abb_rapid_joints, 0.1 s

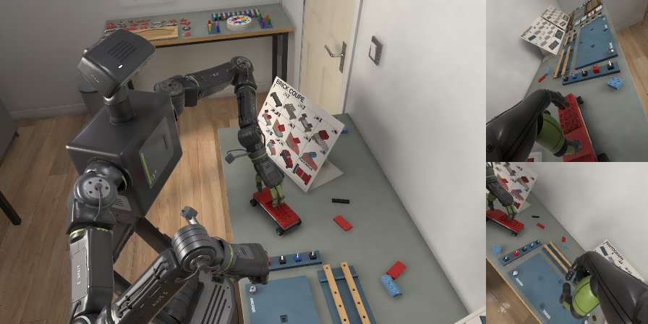R joints 53 59 -22 114 85 -92 2, 441 -270 325, 0 0 -100, 77 64 0, 0, tips 17 37 106, 18 57 108, 6 43 74, -10 40 66, -22 39 60. L joints 78 64 -106 131 38 -46 52, 380 163 105, 1 -1 -100, -82 57 -2, 68, tips 15 -6 124, 24 -89 125, 6 -91 125, -9 -40 66, -21 -39 59. Torso joints 465. Base. Camera 585 -675 1061, -24 70 -68, 96 28 -5
T_ROB_R: MoveAbsJ [53.3,59.0,-21.7,113.8,84.6,-92.3,1.8], vmax, fine, tool0;
T_ROB_R: g_MoveTo 0.0;
T_ROB_R: Set_thumb [17.2,37.0,106.5];
T_ROB_R: Set_index [18.3,57.4,108.2];
T_ROB_R: Set_middle [6.2,43.3,74.2];
T_ROB_R: Set_ring [-10.1,40.1,65.9];
T_ROB_R: Set_little [-21.6,39.2,59.7];
T_ROB_L: MoveAbsJ [78.2,64.2,-105.8,131.5,37.7,-46.0,52.4], vmax, fine, tool0;
T_ROB_L: g_MoveTo 68.3;
T_ROB_L: Set_thumb [15.2,-6.5,124.3];
T_ROB_L: Set_index [23.9,-89.0,125.3];
T_ROB_L: Set_middle [6.0,-90.6,125.0];
T_ROB_L: Set_ring [-9.4,-39.9,65.8];
T_ROB_L: Set_little [-21.5,-39.1,59.4];
Set_torso [465.5];
Set_base [0.0,0.0,0.0];

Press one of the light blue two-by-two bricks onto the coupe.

T_ROB_R: g_MoveTo 0.2;
T_ROB_R: Set_thumb [17.5,36.4,107.2];
T_ROB_R: Set_index [18.1,57.2,108.1];
T_ROB_R: Set_middle [6.1,43.3,74.5];
T_ROB_R: Set_little [-20.8,39.1,59.5];
T_ROB_L: MoveAbsJ [76.2,53.5,-103.9,134.1,31.0,-59.9,67.9], vmax, fine, tool0;
T_ROB_L: g_MoveTo 51.5;
T_ROB_L: Set_thumb [15.2,-13.5,124.3];
T_ROB_L: Set_index [23.9,-78.0,125.3];
T_ROB_L: Set_middle [6.0,-78.6,125.0];
T_ROB_L: Set_ring [-9.4,-39.9,65.3];
T_ROB_L: Set_little [-21.4,-39.1,59.2];
Set_base [0.1,0.1,0.0];
